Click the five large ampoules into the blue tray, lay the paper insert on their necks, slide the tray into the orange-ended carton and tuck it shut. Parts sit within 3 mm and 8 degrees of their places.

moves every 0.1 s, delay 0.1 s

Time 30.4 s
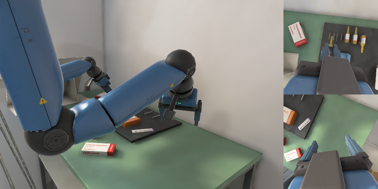C516 R535574409515584552596500473094e460551343 L458591542539578549561517423015e396547447

L478506481505500504500
L488505489
L495503496
L499502499
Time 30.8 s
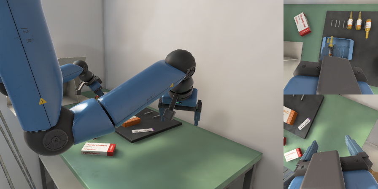C516 R535574409515584552596500473094e460551343 L450593534534577554561526425015e389551434

hold
hold
hold
L501504501
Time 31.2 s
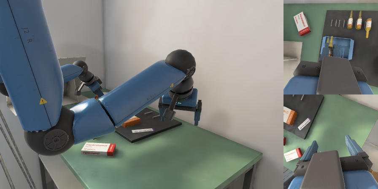C516 R535574409515584552596500473094e460551343 L450593534534577554561525425015e389551434

L502509501
L501511501
L500510500
L499507499501500500500
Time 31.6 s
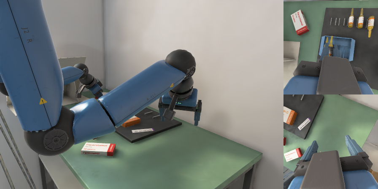C516 R535574410515584552596500473094e460551343 L450597534534577554561525425015e389551434

L498505498
L498503499
hold
hold
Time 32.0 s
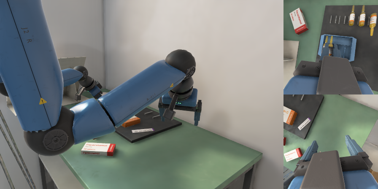C516 R535574409515584552596500473094e460551343 L450599534534577554561526425015e389551433

hold
L500500499500500500510
hold
hold
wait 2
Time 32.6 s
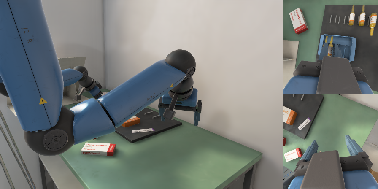C516 R535574409515584552596500473094e460551343 L450599533534577554561526425025e389551433

hold
L499496501
L498489503
L497489505
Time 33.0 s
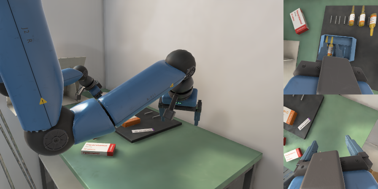C516 R535574410515584552596500473094e460551343 L449598534534577554561526425025e389551433

L495496507
L496502507
L498506504
L500505501
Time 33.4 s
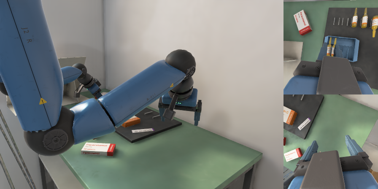C516 R535574409515584552596500473094e460551343 L448597536534577554561526425025e389551435

L500503500
hold
hold
L500497500
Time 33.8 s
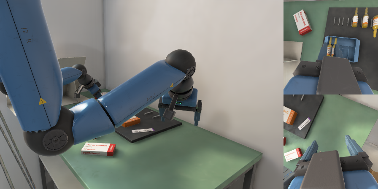C516 R535574409515584552596500473094e460551343 L448597537534577554561526425025e389551435

L500491500
L503488500499500500500
L509488500498500499500
L524489501496500497500
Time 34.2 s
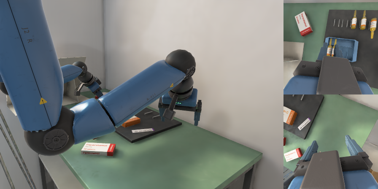C516 R535574410515584552596500473094e460551343 L449594537534577553561525425025e389551435

L538490502494500495500
L551493504491500493500
L557496504489500492500
L549497503490500493500
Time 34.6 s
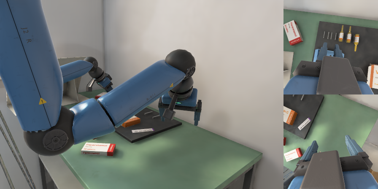C516 R535574409515584552596500473094e460551343 L467590539541579545562511423025e397548444

L536498502493500495500
L519498501496500497500
L507498499
L501499499
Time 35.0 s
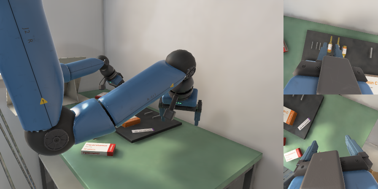C516 R535574410515584552596500473094e460551343 L481590540546580538563500422025e405542453

hold
hold
L501505501
L502510502
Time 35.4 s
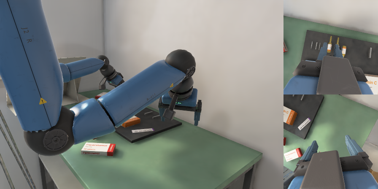C516 R535574409515584552596500473094e460551343 L481590540547580538563500422025e406542454

L504515503500501500500
L505518503
L505518503
L504515502
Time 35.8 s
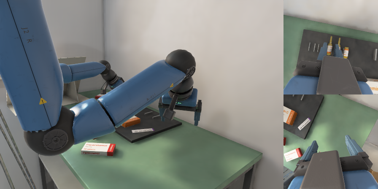C516 R535574409515584552596500473094e460551343 L483597541547580537562500422025e407541455

L502510501
L501505501
hold
hold
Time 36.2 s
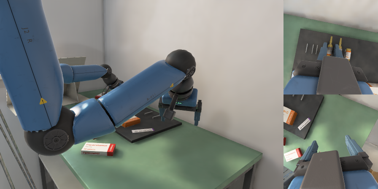C516 R535574410515584552596500473094e460551343 L484601542547580537562500422025e409540457

hold
hold
L500500500500500500488
hold
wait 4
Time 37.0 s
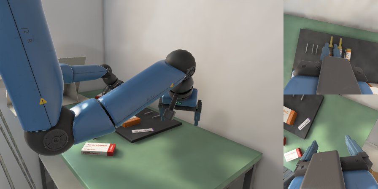C516 R535574409515584552596500473094e460551343 L484601542547580537562500422015e409540457

L499496499
L497491499
L493485497
L487478495502500501500
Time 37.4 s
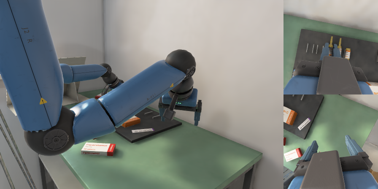C516 R535574410515584552596500473094e460551343 L483599542547580537562500422015e408540456

L475479491505500504500
L462485487509500507500
L453494484511500508500
L450501483511500508500
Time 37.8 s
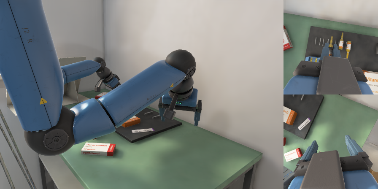C516 R535574410515584552596500473094e460551343 L472591538542580543562510422015e401546447

L457505485509500506500
L470506489505500504500
L483506494502500502500
L493504498501500501500
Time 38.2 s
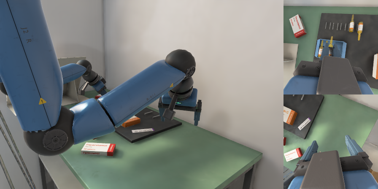C516 R535574409515584552596500473094e460551343 L455592530535577553560525424015e390551433

hold
hold
hold
hold
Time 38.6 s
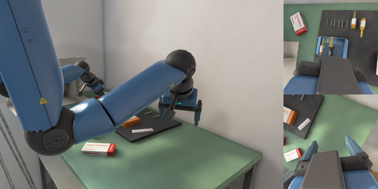C516 R535574410515584552596500473094e460551343 L453593530534577554560526424015e389551432

L501504501
L501509501
L501511501
L500511500
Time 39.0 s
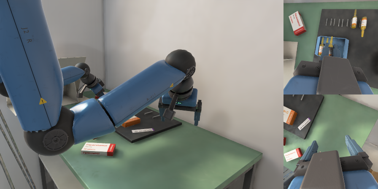C516 R535574409515584552596500473094e460551343 L453596530534577553560526424015e389551432

L499508499
L497505498
hold
L499500500
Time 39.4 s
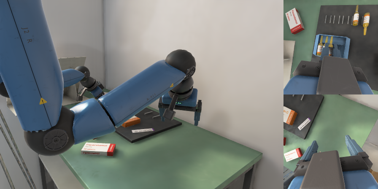C516 R535574409515584552596500473094e460551343 L453599530534577553560526424015e389551432

L500500500
hold
hold
L500500500500500500510
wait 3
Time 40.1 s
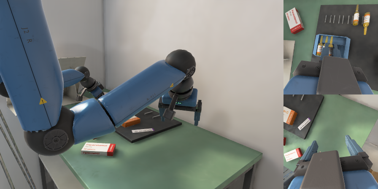C516 R535574409515584552596500473094e460551343 L453599530534577554560526424021e388551432

L499496501
L498489502
L497489505
L495496507
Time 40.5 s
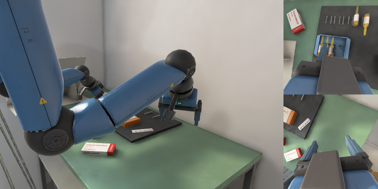C516 R535574409515584552596500473094e460551343 L452596531534577554560526424025e389551432

L495502506
L498506503
L500506501
hold
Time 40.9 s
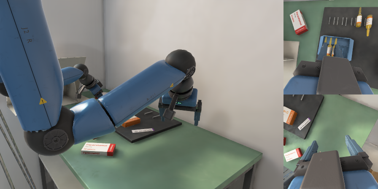C516 R535574409515584552596500473094e460551343 L451597533534577554560526424025e389551433

hold
hold
L499497499
L500491500
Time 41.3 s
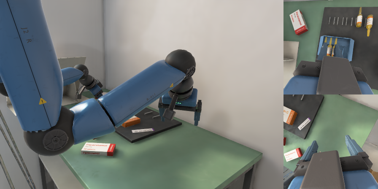C516 R535574409515584552596500473094e460551343 L451597533534577554560526424025e389551433

L503488500
L509489500499500499500
L524489500496499497500
L540489499493499495500
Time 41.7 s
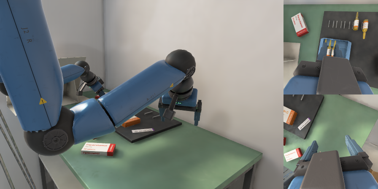C516 R535574409515584552596500473094e460551343 L454593533535578552561524424025e389551434

L552493499491500494500
L559497499490500492500
L553498498490500493500
L540498498492500495500
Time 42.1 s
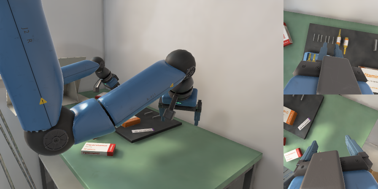C516 R535574410515584552596500473094e460551343 L477590533543580542563507423025e400547445

L523498499496500497500
L509498499498500498500
L502499500
hold
